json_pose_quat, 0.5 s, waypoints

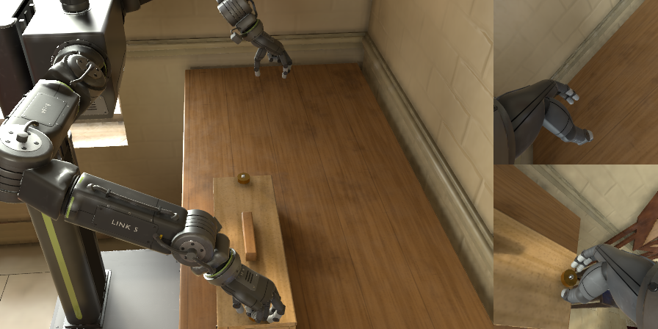R 405 -603 115, 0 0 -100, 96 -29 0, 42, tips 13 13 105, 20 67 105, 5 67 105, -8 34 55, -18 33 50. L 510 112 193, 0 0 -100, -99 12 0, 60, tips 12 -3 104, 20 -75 106, 6 -76 105, -8 -34 55, -18 -33 50. Base. Camera 349 -1167 893, 6 78 -62, 100 -7 0
{"right": {"position": [0.405, -0.603, 0.115], "rotation": [0.002, -0.803, -0.596, 0.001], "gripper": 0.042, "thumb": [0.013, 0.013, 0.105], "index": [0.020, 0.067, 0.105], "middle": [0.005, 0.067, 0.105], "ring": [-0.008, 0.034, 0.055], "little": [-0.018, 0.033, 0.050]}, "left": {"position": [0.510, 0.112, 0.193], "rotation": [0.000, -0.663, 0.748, -0.002], "gripper": 0.060, "thumb": [0.012, -0.003, 0.104], "index": [0.020, -0.075, 0.106], "middle": [0.006, -0.076, 0.105], "ring": [-0.008, -0.034, 0.055], "little": [-0.018, -0.033, 0.050]}, "base": [0.000, 0.000, 0.000]}

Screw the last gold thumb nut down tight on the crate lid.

{"right": {"position": [0.404, -0.603, 0.111], "rotation": [0.001, -0.803, -0.596, 0.001], "thumb": [0.013, 0.012, 0.104], "index": [0.020, 0.066, 0.105], "ring": [-0.008, 0.034, 0.056], "little": [-0.018, 0.033, 0.051]}, "left": {"rotation": [0.000, -0.663, 0.748, -0.003]}}
